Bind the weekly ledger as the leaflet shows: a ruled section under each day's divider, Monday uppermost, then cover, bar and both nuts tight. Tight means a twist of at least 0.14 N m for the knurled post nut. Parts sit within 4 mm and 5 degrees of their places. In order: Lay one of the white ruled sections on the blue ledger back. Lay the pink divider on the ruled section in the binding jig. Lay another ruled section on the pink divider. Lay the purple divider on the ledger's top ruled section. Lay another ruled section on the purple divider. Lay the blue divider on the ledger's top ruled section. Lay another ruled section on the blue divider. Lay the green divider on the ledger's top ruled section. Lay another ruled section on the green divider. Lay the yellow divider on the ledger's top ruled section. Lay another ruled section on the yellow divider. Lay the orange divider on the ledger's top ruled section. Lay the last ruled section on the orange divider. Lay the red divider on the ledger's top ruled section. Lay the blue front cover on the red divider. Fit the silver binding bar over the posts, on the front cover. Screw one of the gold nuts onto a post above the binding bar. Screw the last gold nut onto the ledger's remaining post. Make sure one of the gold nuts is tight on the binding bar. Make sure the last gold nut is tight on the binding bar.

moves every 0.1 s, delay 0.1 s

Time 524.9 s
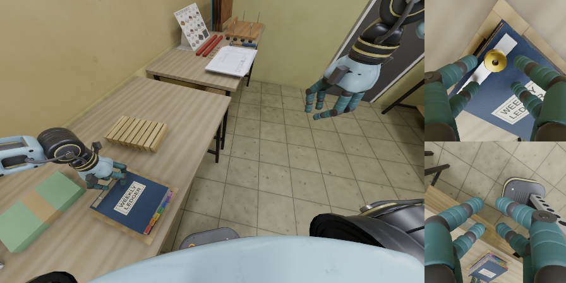C553 R576561323500600500533500406012t518479631i519508631m481508631r481479631e624532268 L415622300500600500589500546041t519528631i519472632m481472631r481528631e381527244

L507499507500434500500
L506499507500434500500
L504499508500434500500e506495512
L502499509501435500500
L500499509501435500500
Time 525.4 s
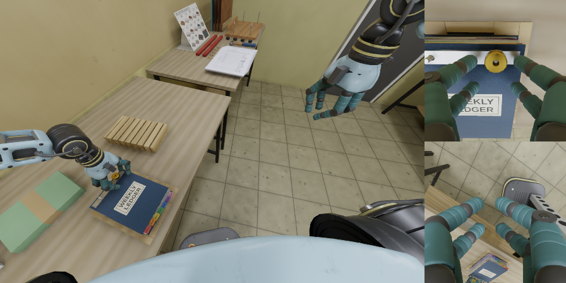C553 R576561323500600500533500406012t518479631i519508631m481508631r481479631e624532268 L417621303500600500519500598041t519528631i519472632m481472631r481528631e384524249

L499500509501435500500
L498500509500434500500
L496500508500434500500
L495499507500435500500
L493499506500435500500
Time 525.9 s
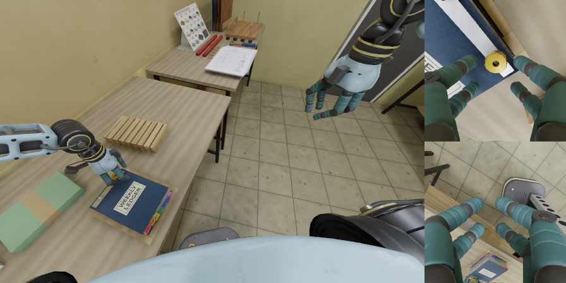C553 R576561323500600500533500406012t518479631i519508631m481508631r481479631e624532268 L417622306500600500435500576041t519528631i519472632m481472631r481528631e387521253

L492499504500435500500e504496503
L490500503500434500500
L490500502501434500500
L489499500501435500500
L489499497500435500500
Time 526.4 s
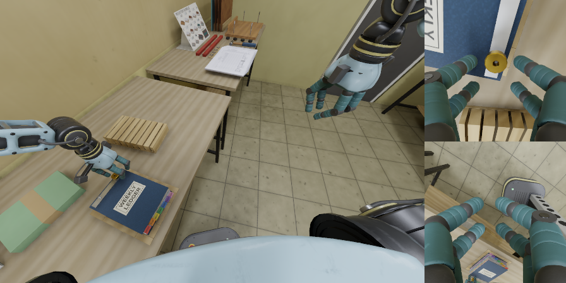C553 R576561323500600500533500406012t518479631i519508631m481508631r481479631e624532268 L414621308500600501400500496041t519528631i519472632m481472631r481528631e389518253

L490499495500437500500
L492499495500444500500
L494499495500456500500
L497499496500472500500
hold
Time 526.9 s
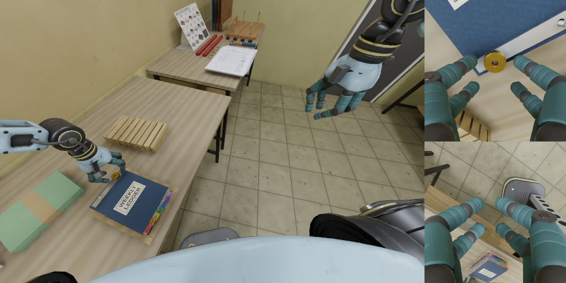C553 R576561323500600500533500406012t518479631i519508631m481508631r481479631e624532268 L411621307500600500427500431041t519528631i519472632m481472631r481528631e391515253

hold
L500500499
hold
hold
Lt500490500i500509500
hold
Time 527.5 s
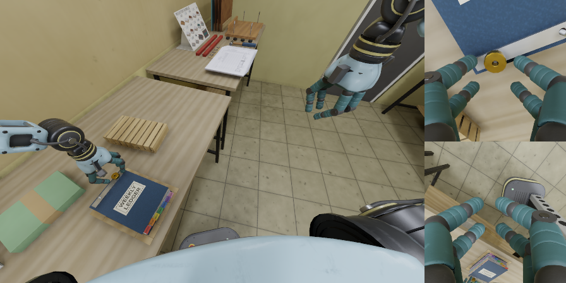C553 R576561323500600500533500406012t518479631i519508631m481508631r481479631e624532268 L411621307500600500430500428037t519526631i519473632m481472631r481528631e391514253

Li500509500
Li500509499
Lt500498500
Lt500497501i500510499
Lt500496500i500510498
Lt500495500i500511498
Lt500494498i500513496
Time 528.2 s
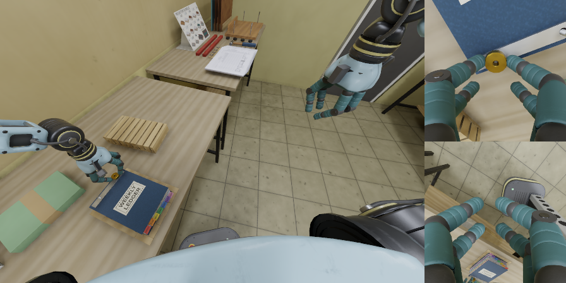C553 R576561323500600500533500406012t518479631i519508631m481508631r481479631e624532268 L411621307500600500430500428020t519519631i519482633m481472631r481528631e391514253

Lt500493497i500514495
Lt500493496
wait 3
L500500499500506500500
L501500500500513500500
L503500501500523500500
L504500502500530500500e495508500
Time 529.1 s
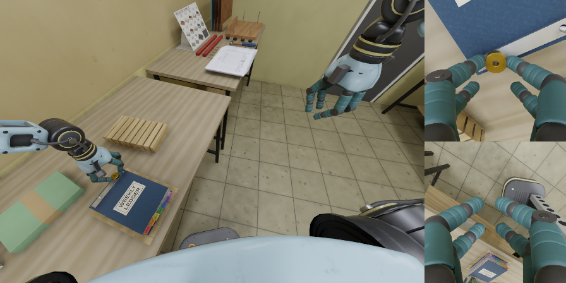C553 R576561323500600500533500406012t518479631i519508631m481508631r481479631e624532268 L411621307500600500423500436020t519519631i519483632m481472631r481528631e391515253

L504499502500535500500
L505499502500538500500
L505499501500538500500
L505499501501539500500
L505500500501539500500
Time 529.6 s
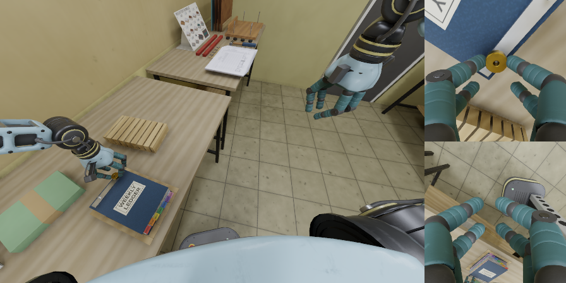C553 R576561323500600500533500406012t518479631i519508631m481508631r481479631e624532268 L413621308500600500402500481020t519519631i519483632m481472631r481528631e389518253

L505500499500539500500
L505500498500538500500
L505500498500538500500
L505500497500539500500
L505500497500539500500
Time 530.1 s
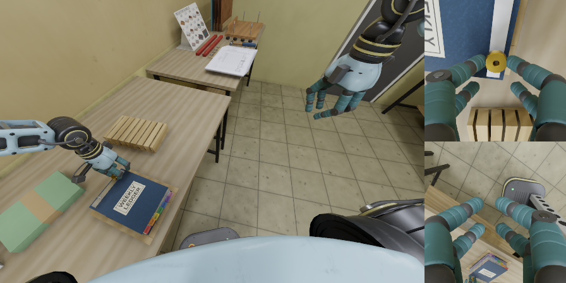C553 R576561323500600500533500406012t518479631i519508631m481508631r481479631e623532268 L415621307500600500406500534020t519519630i519483632m481472631r481528631e388520253

L505500496500539500500
L504500495501539500500
L504500495501538500500
L503500495500538500500
L503500494500538500500
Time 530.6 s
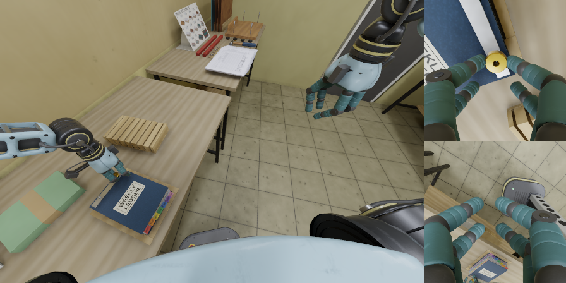C553 R576561323500600500533500406012t518479631i519508631m481508631r481479631e623532268 L417621306500600501436500577020t519519630i519483632m481472631r481528631e387521252

L503500494500539500500
L502500494500539500500
L502500494500539500500
L501500493500539500500e494506495
L501500493500539500500
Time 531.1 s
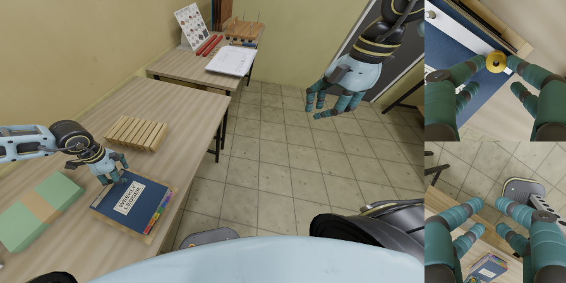C553 R576561323500600500533500406012t518479631i519508631m481508631r481479631e624532268 L417621304500600500484500599020t519519630i519483632m481472631r481528631e385523251

L500500493500539500500
L500500493501538500500
L499499493501538500500
L498499493500538500500
L498499493500539500500
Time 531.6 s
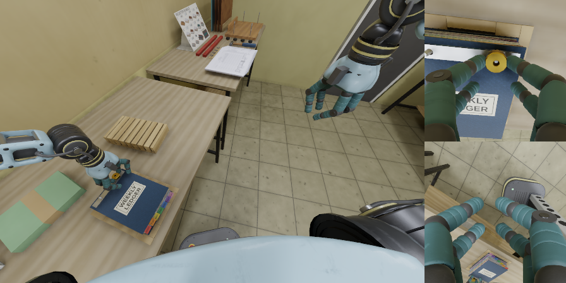C553 R576562323500600500533500406012t518479631i519508631m481508631r481479631e624532268 L417622302500600500536500593020t519519630i519483632m481472631r481528631e383525248

L498500494500539500500
L497500494500539500500
L496500494500539500500
L496500494500539500500
L495499495500538500500e495507491
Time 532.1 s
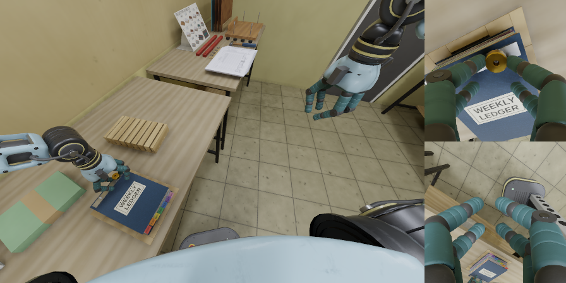C553 R576562323500600500533500406012t518479631i519508631m481508631r481479631e624532268 L416622300500600500579500561020t519519630i519483632m481472631r481528631e382526245

L495499495500538500500
L495499496500538500500
L495499497500539500500
L495499497500539500500
L495499498500539500500
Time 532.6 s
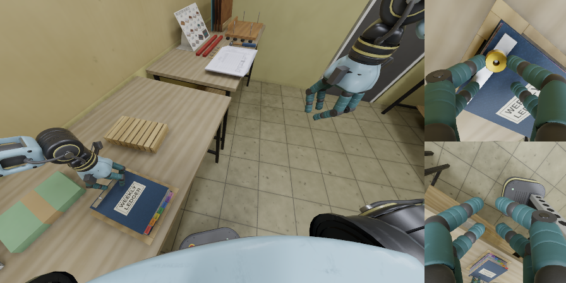C553 R576562323500600500533500406012t518479631i519508631m481508631r481479631e624532268 L414622300500600500599500513020t519519630i519483632m481472631r481528631e381529242

L495499498500539500500
L495499499500539500500
L495499499500539500500
L495499500500539500500
L495499500500538500500
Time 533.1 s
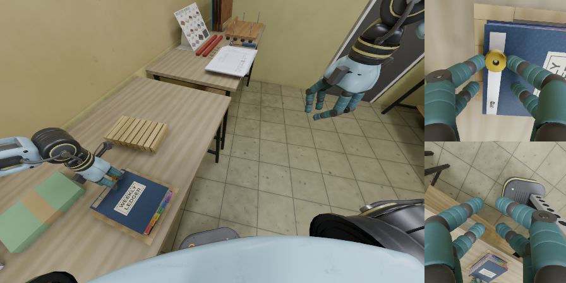C553 R576562323500600500533500406012t518479631i519508631m481508631r481479631e624532268 L412622300500600500592500461021t519519630i519482632m481472631r481528631e380529240

L496499501500538500500
L496499502500538500500
L497499502500539500500
L497499503500539500500e500504502
L497499503500539500500
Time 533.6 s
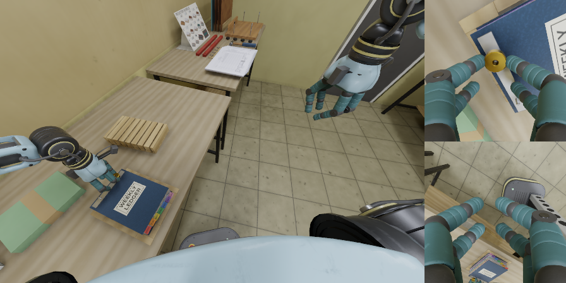C553 R576562323500600500533500406012t518479631i519508631m481508631r481479631e624532268 L411622301500600500560500420021t519518630i519482633m481472631r481528631e380530240

L497499504500539500500
L498499504500539500500
L499499504500539500500
L500499504500539500500
L500499504500538500500
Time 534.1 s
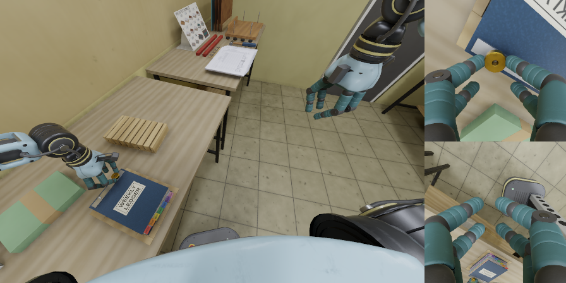C553 R576561323500600500533500406012t518479631i519508631m481508631r481479631e624532268 L410621303500600500510500401021t519518630i519482633m481472631r481528631e380530242

L500499503500533500500
L501499502500526500500
L501500501500517500500
hold
hold
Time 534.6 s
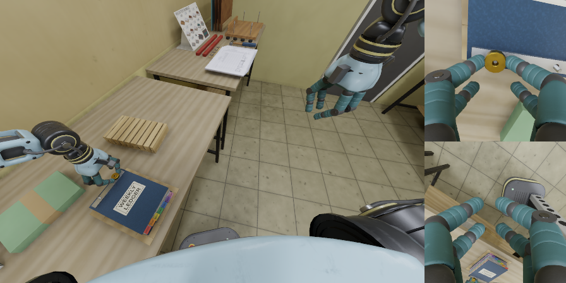C553 R576561323500600500533500406012t518479631i519508631m481508631r481479631e624532268 L410621305500600500476500403020t519518630i519482632m481472631r481528631e381530243

L500499498
hold
hold
Lt500513500i500491500
Lt500515500
Lt500515499
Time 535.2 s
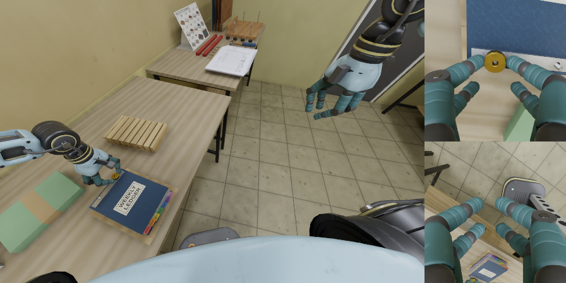C553 R576561323500600500533500406012t518479631i519508631m481508631r481479631e624532268 L410621304500600500475500403035t519527630i519477633m481472631r481528631e380530243

Lt500504500i500492499
Lt500497501i500496499
Li500499499
Lt500497501
hold
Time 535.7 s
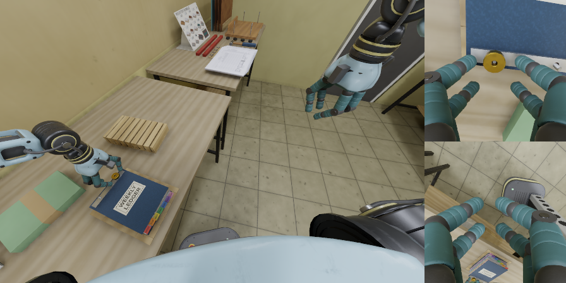C553 R576561323500600500533500406012t518479631i519508631m481508631r481479631e624532268 L410621305500600500476500403041t519529631i519471631m481472631r481528631e380530244

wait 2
L500500498500490500500
L500499496500478500500
L500499493500461500500
L501499491500448500500
L502500490500440500500e497502493
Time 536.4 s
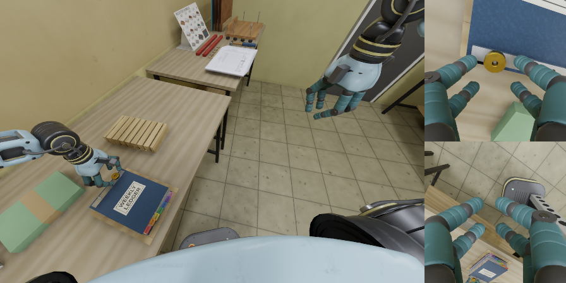C553 R576561323500600500533500406012t518479631i519508631m481508631r481479631e624532268 L410621304500600500502500400041t519529631i519471631m481472631r481528631e380529242

L504500490500436500500
L505500490500434500500
L507500491500434500500
L508499493500434500500
L509499494500434500500
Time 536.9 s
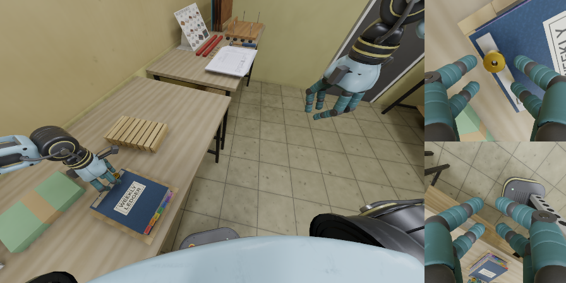C553 R576561323500600500533500406012t518479631i519508631m481508631r481479631e624532268 L411622301500600500578500437041t519529631i519471631m481472631r481528631e380530241

L510500496500434500500
L510500497500434500500e503496506
L510500499500434500500
L510500501500434500500
L509500503500434500500
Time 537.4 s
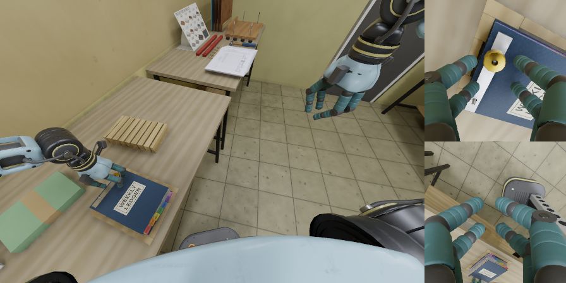C553 R576561323500600500533500406012t518479631i519508631m481508631r481479631e624532268 L414621300500600499597500523041t519529631i519471631m481472631r481528631e381527243

L508500505501434500500
L507500506501434500500
L506500507500434500500
L504500508500434499500e506496513
L502499509500434500500
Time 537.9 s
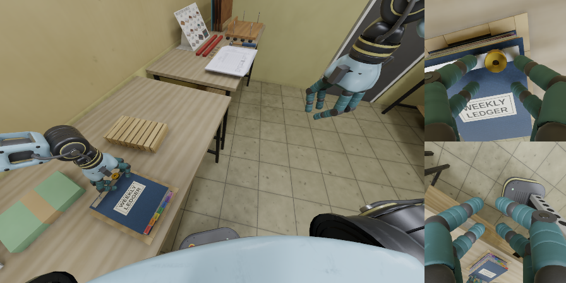C553 R576561323500600500533500406012t518479631i519508631m481508631r481479631e624532268 L417622302500600500542500591041t519529631i519471631m481472631r481528631e384524248

L500499509500434500500
L498499509500434500500
L496499509501434500500
L495499508501434500500e505496507
L494499507501434500500
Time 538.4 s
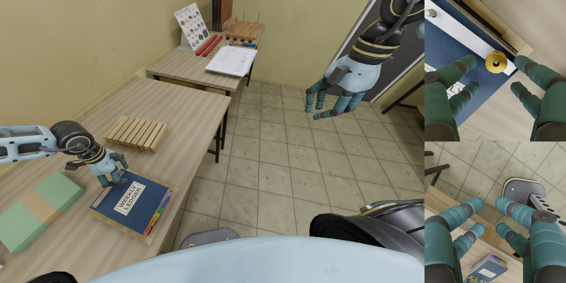C553 R576561323500600500533500406012t518479631i519508631m481508631r481479631e624532268 L417622305500600500454500589041t519529631i519471631m481472631r481528631e386522252

L492499506500434500500
L491499504500434500500
L491499502500434500500
L491499501500434500500
L490500499500434500500e504494501
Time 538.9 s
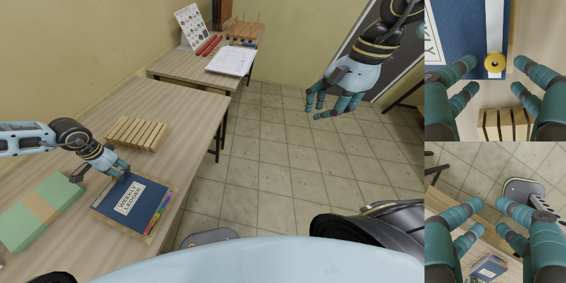C553 R576561323500600500533500406012t518479631i519508631m481508631r481479631e624532268 L415621307500600501402500519041t519529631i519471631m481472631r481528631e388519253

L490500498500434500500
L490501496500435500500
L492500495500444500500
L494500495501455500500
L496500496500472500500
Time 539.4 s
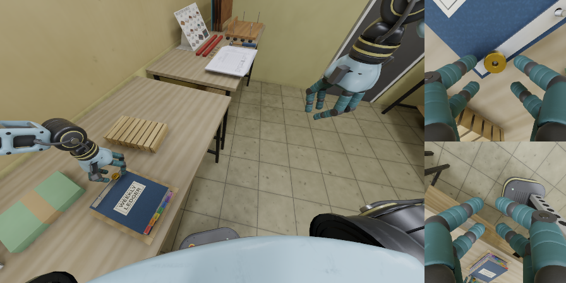C553 R576561323500600500533500406012t518479631i519508631m481508631r481479631e624532268 L411622307500600500422500438041t519529631i519471631m481472631r481528631e390516253

hold
L499499498500495500500
hold
hold
hold
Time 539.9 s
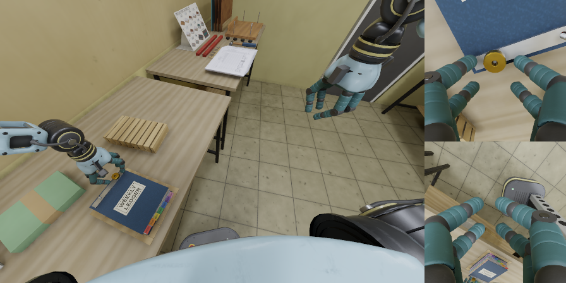C553 R576561323500600500533500406012t518479631i519508631m481508631r481479631e624532268 L411621306500600500435500424041t519529631i519471631m481472631r481528631e391515253

Lt500488500i500508501
hold
L500500499i500508501
Li500509500
Lt500497499i500510499
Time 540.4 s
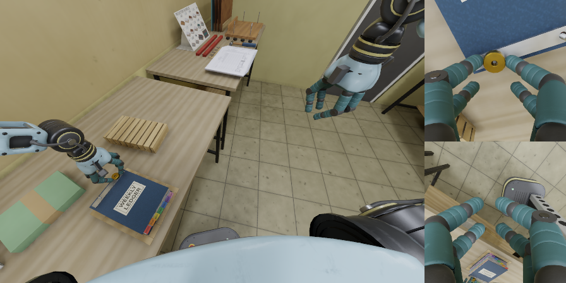C553 R576561323500600500533500406012t518479631i519508631m481508631r481479631e624532268 L411622306500600500434500424022t519518632i519480633m481472631r481528631e391515253

Lt500496499i500511498
Lt500494498
Lt499493498
Lt499492497
Lt499491497i500510497
Lt500490497
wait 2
L501499500500506500500
L502499501500513500500
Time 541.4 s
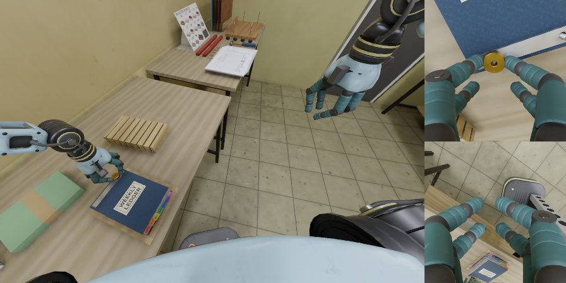C553 R576561323500600500533500406012t518479631i519508631m481508631r481479631e624532268 L411622306500600500434500425020t518517631i519480633m481472631r481528631e390515253

L503499502500523500500
L504499502500530500500
L506499502500535500500
L507500502500537500500
L507500502500538500500
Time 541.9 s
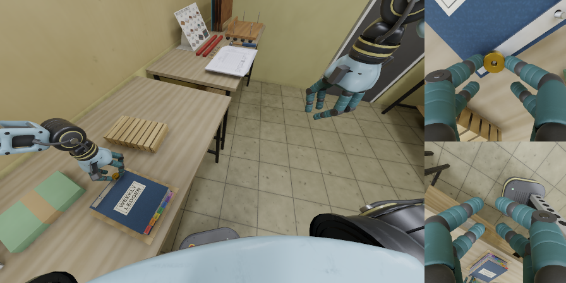C553 R576561323500600500533500406012t518479631i519508631m481508631r481479631e624532268 L412621307500600500410500456020t518517631i519481633m481472631r481528631e390517253

L507500501500539500500
L507499501500539500500t501500500
L508499500500539500500t501499499
L507499499500538500500t501498499e495507499
L506500498501538500500t501495498
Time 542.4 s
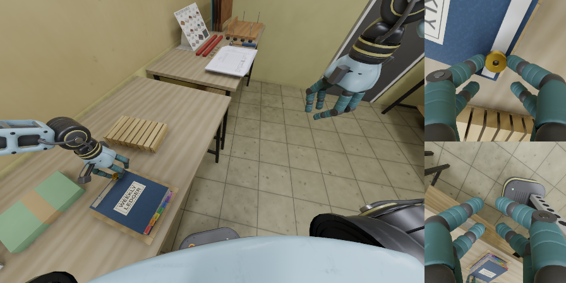C553 R576561323500600500533500406012t518479631i519508631m481508631r481479631e624532268 L414621307500600500400500508021t519520632i519483633m481472631r481528631e388519254

L505499497501538500500t500492498
L505499496500539500500t499489497
L505499496500539500500
L506499496500539500500
L506499495500538500500t499498499
